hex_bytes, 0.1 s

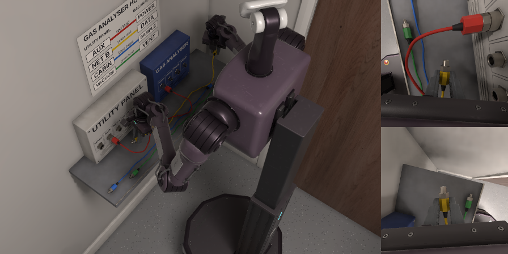R 136 1411 1447, 7 97 23, 95 0 -31, 17. L -203 1459 980, -19 97 -15, -63 0 78, 18. Base. Camera 1531, 1 81 58, 100 -1 0

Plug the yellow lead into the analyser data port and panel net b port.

7997E07E181A80178EFFA8058097CF7D88018A4FF8800800800
